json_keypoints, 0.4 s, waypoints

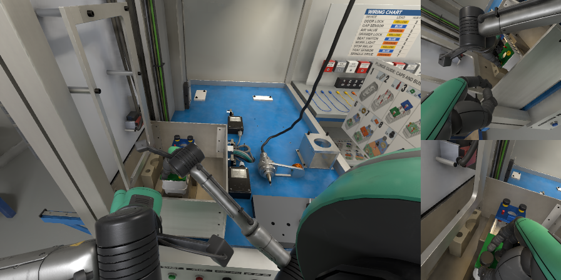R 522 -197 979, 31 29 -91, 78 -63 7, 15, tips 15 26 125, 15 68 126, 7 43 74, -10 40 66, -21 40 59. L 319 -62 1073, 26 25 -93, -83 55 -9, 0, tips 33 -78 95, 29 -110 121, 5 -40 64, -10 -37 59, -22 -38 54. Base. Head -36 36. Camera 83 -51 1437, 65 -47 -60, -58 -81 2
{"right": {"points": [484.2, -231.3, 1087.1, 508.5, -186.2, 977.3, 535.4, -207.9, 979.8], "thumb": [15.2, 25.9, 124.8], "index": [15.0, 67.8, 125.5], "middle": [6.5, 43.3, 74.2], "ring": [-10.2, 40.2, 66.0], "little": [-21.3, 39.5, 59.1]}, "left": {"points": [287.8, -91.9, 1184.5, 310.9, -56.8, 1071.7, 327.6, -67.8, 1073.4], "thumb": [32.6, -77.6, 94.6], "index": [28.7, -109.6, 121.3], "middle": [5.4, -40.3, 64.3], "ring": [-9.7, -37.4, 58.9], "little": [-22.2, -37.8, 54.0]}, "base": [0.0, 0.0, 0.000], "head": [-0.621, 0.620]}

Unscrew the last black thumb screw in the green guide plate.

{"right": {"points": [484.3, -229.6, 1085.8, 508.3, -184.9, 975.8, 535.0, -206.3, 978.2], "thumb": [15.7, 26.2, 124.8], "index": [15.3, 67.1, 125.5], "middle": [6.1, 43.1, 74.1], "ring": [-10.3, 40.3, 65.6], "little": [-21.7, 39.6, 58.3]}, "left": {"points": [287.6, -92.1, 1184.5, 310.7, -57.1, 1071.7, 327.4, -68.0, 1073.4], "thumb": [32.8, -77.9, 95.0], "index": [29.3, -109.0, 121.3], "middle": [5.4, -40.3, 64.2], "ring": [-9.5, -37.6, 59.6], "little": [-22.1, -37.8, 54.0]}}
